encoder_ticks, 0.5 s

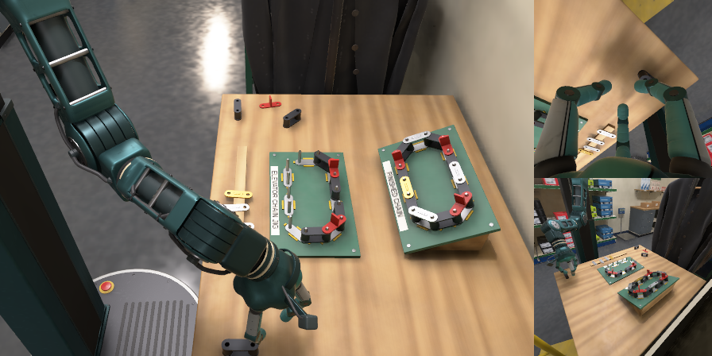R joints 49 19 81 32 -75 126, 421 -300 58, 1 1 -100, -100 -6 -1, 40, tips 0 -28 152, 24 14 153, -25 14 153. Torso joints 805. Base. Camera 398 -681 752, 4 71 -70, 100 -5 1
2602,2264,2969,2416,1190,3487,40,0,-28,152,24,14,153,-25,14,153,805,0,0,2048

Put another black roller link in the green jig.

2650,2266,2936,2403,1232,3491,40,0,-28,152,25,14,152,-25,14,152,805,0,0,2048
